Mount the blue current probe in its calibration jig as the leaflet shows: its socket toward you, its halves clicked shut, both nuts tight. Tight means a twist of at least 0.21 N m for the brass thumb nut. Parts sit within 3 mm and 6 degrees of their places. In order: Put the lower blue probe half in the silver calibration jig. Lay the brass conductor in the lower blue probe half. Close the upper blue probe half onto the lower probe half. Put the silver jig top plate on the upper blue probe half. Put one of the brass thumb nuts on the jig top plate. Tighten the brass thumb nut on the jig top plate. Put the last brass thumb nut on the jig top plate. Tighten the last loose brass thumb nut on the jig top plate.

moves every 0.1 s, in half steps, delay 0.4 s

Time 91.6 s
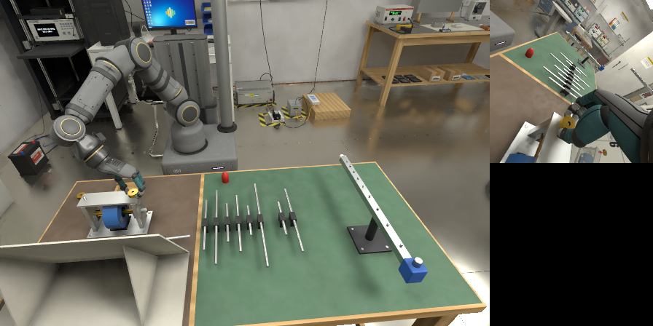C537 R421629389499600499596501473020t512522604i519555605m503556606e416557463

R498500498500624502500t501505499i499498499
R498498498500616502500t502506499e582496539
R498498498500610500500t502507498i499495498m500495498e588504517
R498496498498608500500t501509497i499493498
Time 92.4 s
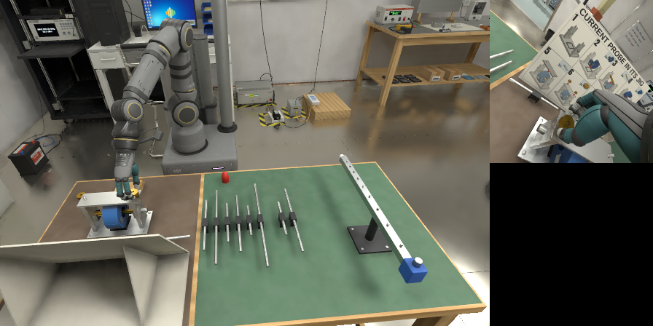C537 R421628389500600502470502405021t514522604i518557605m503556605e451549482

R496502499500628500500t501510497
R496502501500628500500i499494498m501496498
R496502501500626500500t500509498m501496499
R498500502500610500500t500504499i500498499m500499499
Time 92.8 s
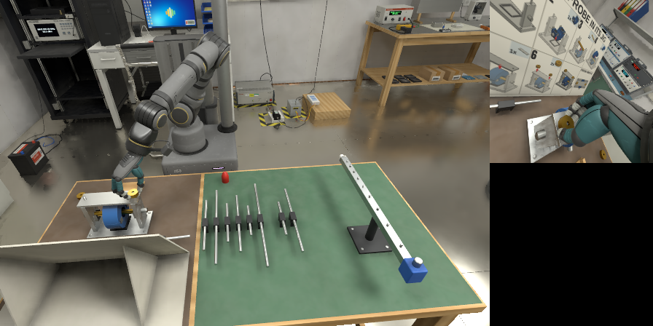C537 R421628389501600502413502451021t513522604i518556605m503556605e480564470

R498500502502586500500t500501500i500501500m499500500
R500500500502532500500t500499500m499501500
R500500500500476500500t500499500i500502500m500502500
R502498500498424498500t500498500i500503500m500503500
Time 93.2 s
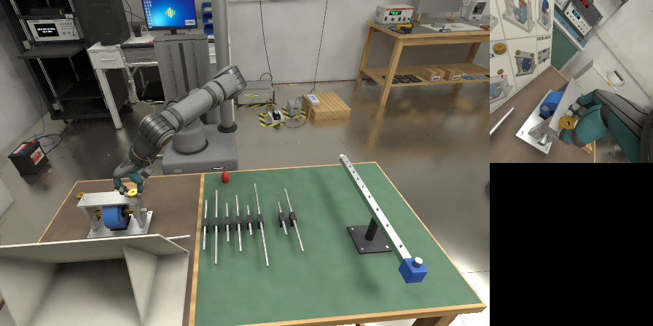C537 R421629389502600501402501518021t513522604i518555605m504555605e487578457

R500496500498394498500t500497500i500504500m500505500
R500498500500378500500t500496500i500505500m500506500
R500498500500374502500
R500500500500372502500i499502500
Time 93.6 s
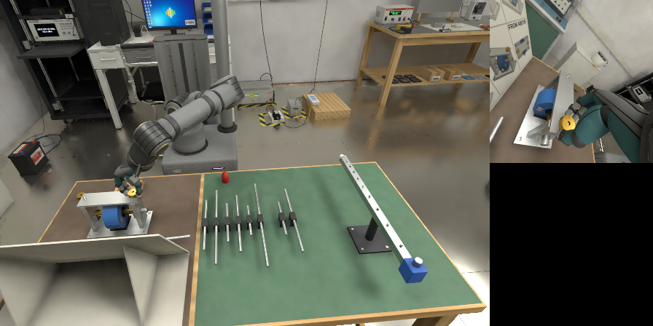C537 R421629389502600501403501524026t513520604i518558605m503558605e486581453

R500500502498374500500
R500500502498380500500t500499500
R500502502500386500500
R500506500500392500500
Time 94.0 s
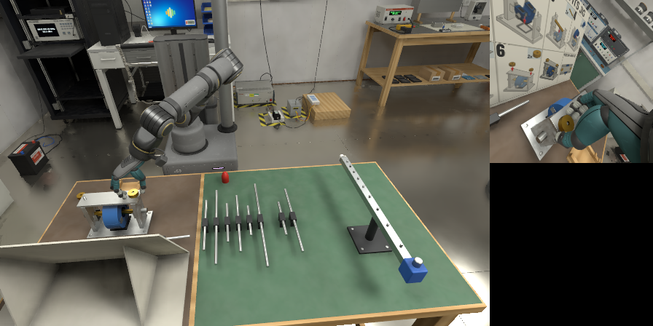C537 R421628389501600502409501458034t513516604i518563605m503563605e484569466

R498508500502396500500
R498506500500398500500
R498500500500392500500
R498498498498382500500
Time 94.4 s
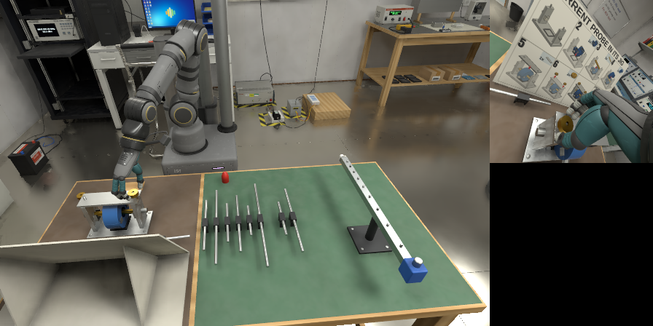C537 R421628389499600501471501404035t513516604i517563605m503564605e450549482

R498496498498376500500
R496498499498374500500t500502500i500499500m501498500
R496498501500374500500t500505500i500496500m501495500
R496498501500374500500
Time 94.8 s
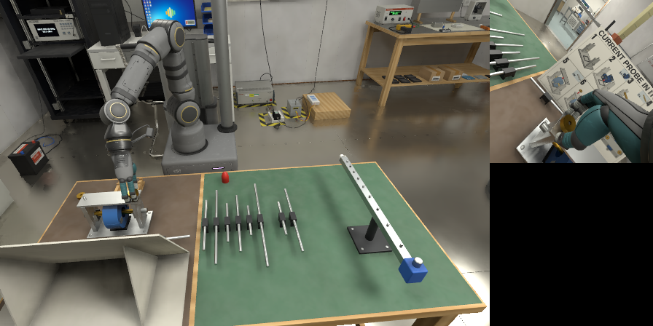C537 R421629389498600502528502404035t513515604i517563605m503564605e439548480

R496498501500392500500t500505500i500496500m500495500e428548437
R496498501500418500500t500504500i500496500m500495500
R498498502500474500500t500499500i500496500
R502500500500530500500t501511498i500494499m500497499
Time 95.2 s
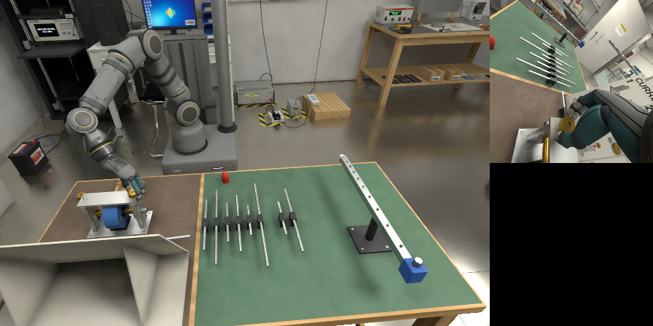C537 R421629389498600499592501462028t513519604i517560605m504560605e420555466

R502500500500580500500t502525491i500485495m500493497
R500498498500608500500t503533486i499482493m500490496
R503498497500622500500t503528488i499485494m500491496
R503498497500626500500t503526490i499485495m500489496
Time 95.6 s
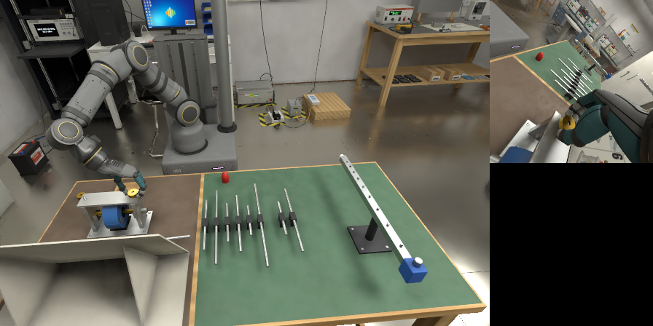C537 R421629389499600498599501487023t513521605i518556605m504557605e415558462

R501500496500626500500t502523492i500487496m500491497
R498500498500624500500t501520494i500489497m501492498
R498498498500618500500t501516495i500491498m501494498
R498498498500610500500t501512496i499493498m501495498e580500528
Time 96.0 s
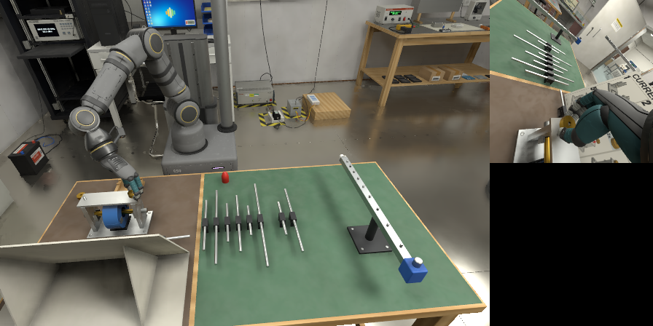C537 R421629389498600500566501425019t513523604i517555604m503556605e429550474

R498496498498606500500t500509498i499494499m500495499
R498496498500608500500t501507498i499495498e627524483
R498498498500612500500t500509498i499494498m500494498
R497502497502618500500
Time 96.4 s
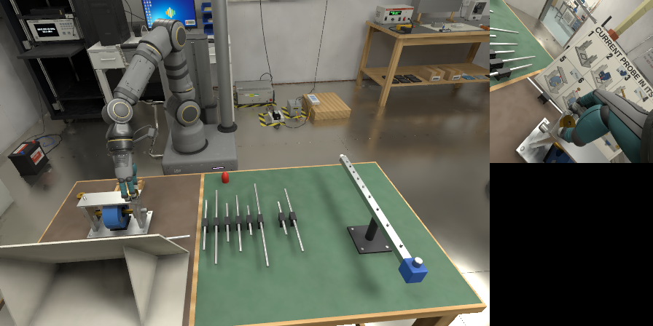C537 R421629389499600501496501400020t513524604i518556605m504557606e443548482

R497502497502624500500t500509498
R496502499502626500500t501511497
R496502499500628500500t501512497i500493499m500494498
R498502502500626502500
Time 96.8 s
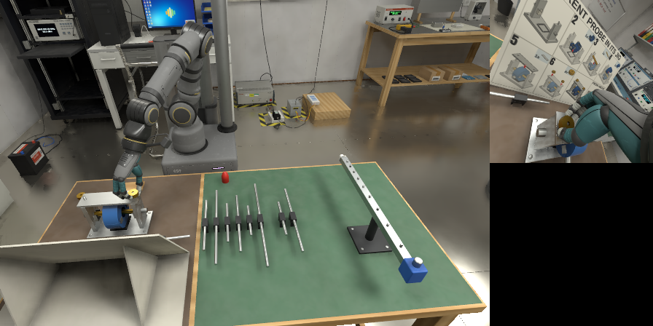C537 R421628389500600502433501426021t513523604i518556605m503557606e469555477

R498502502500622502500t500509498i500495499m500496499
R498502502502600500500t500503499i499499499m500499499
R498500502500574498500t500499500i499501499m500501500
R498500502500542498500t500499500i499502500m500502500
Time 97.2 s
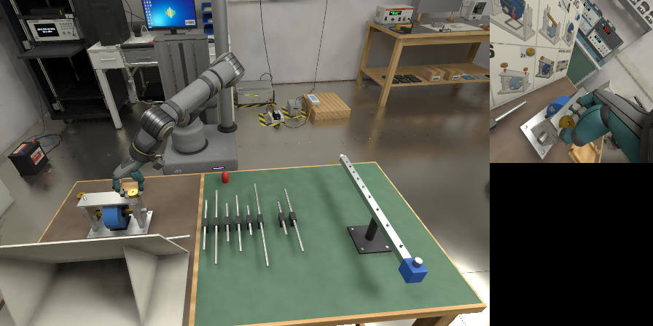C537 R421629389502600501400502497021t513523604i518556605m503557605e486576459

Rt500498500i500502500m500503500
Rt500498500i500502500m500503500
Rt500494500i500505500m500505500
Rt500495500
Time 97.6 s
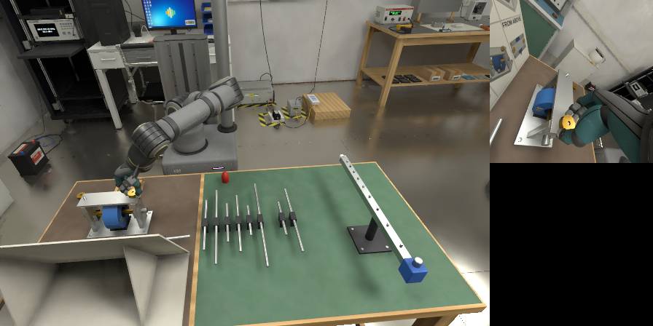C537 R421629389502600501411501545024t513521604i518557605m503557605e484583448

hold
R500498498500494500500t500499500
R500498498500468500500
R500498500500438500500
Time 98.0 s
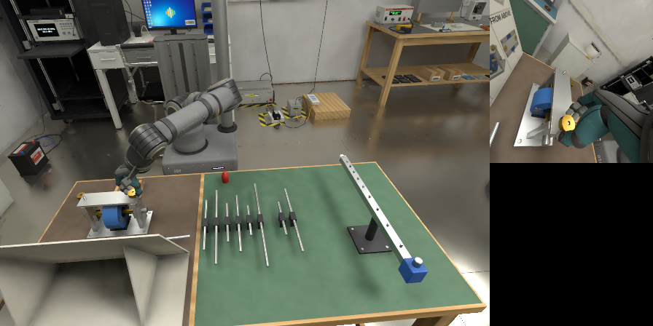C537 R421629389502600501413501549031t513517605i517561605m503562605e483584446

R500498502500406500500
R500498500500386500500
R500498500500376500500
R500500500498374500500
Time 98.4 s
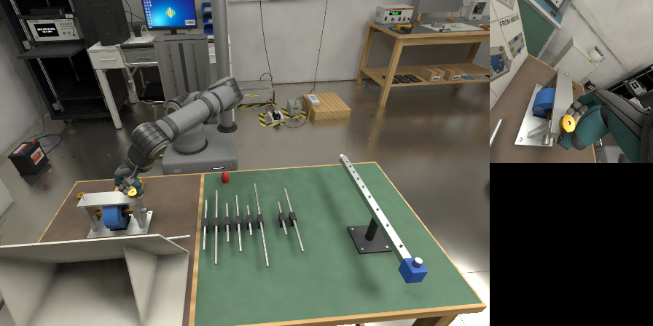C537 R421629389502600501405501532035t513515605i517563605m503563605e485582451

R500500500498374500500
R500500500498376502500
R500500500498382502500
R500502502500390500500
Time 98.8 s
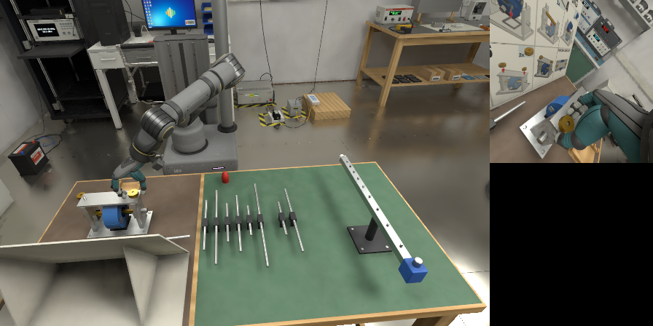C537 R421628389501600502409502460035t513515605i517563605m503563605e482567468

R498506502502396500500
R498508502502398500500
R498504500500396500500
R496500499498386500500
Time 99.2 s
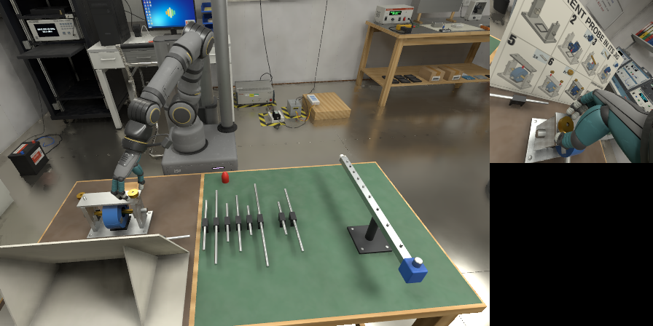C537 R421628389499600501453500411035t513515605i517563605m503563605e462552479

R496498499498378500500
R496496499498374500500
R496496499500374500500t500505500i500497500m500496500
R498498500500372500500t500506500i500496500m500495500
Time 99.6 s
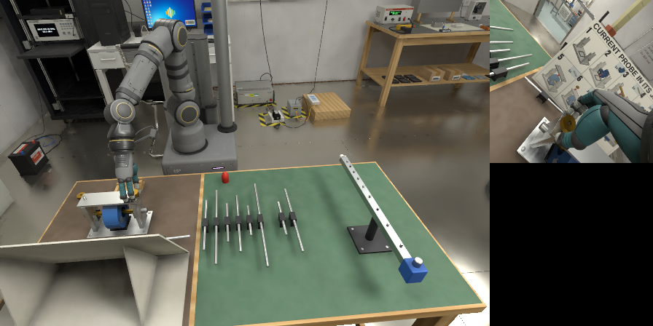C537 R421629389498600502517502401035t513515605i517563605m503563605e441548481

R496498501500380500500m500495500
R496498501500402500500t500505500i500496500m500495500
R498498502500438500500t499500500i500496500m500496500e461532463
R500498500500496500500i500496500
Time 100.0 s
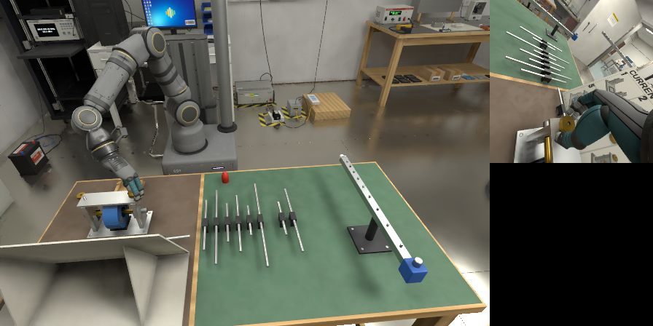C537 R421629388498600499582501442032t513517605i517562605m503562605e426551471

R502498500500550500500t500510498i500496499m500497499
R502498500500594500500t502523492i500489496m501494497
R500498500500616500500t503530488i500484494m501490496
R500498498500624500500t503525490i499487495m501491496
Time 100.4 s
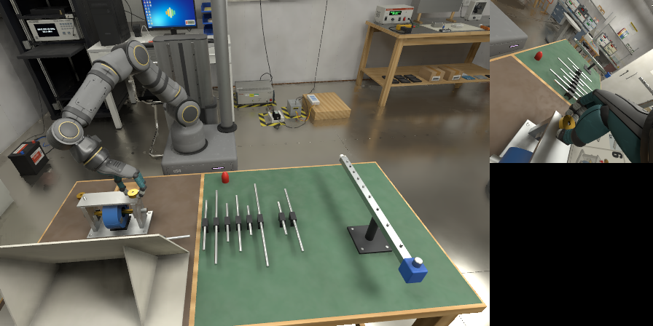C537 R421629389499600498600501494024t513520605i517558605m503557606e414559460

R500498498500626500500t503523492i499487496m500490497
R500498498500626500500t503521493i499488497
R500500498500624500500t502519494i500489497m500491497
R498498498500616500500t502517495i499491498m500493498e580496538
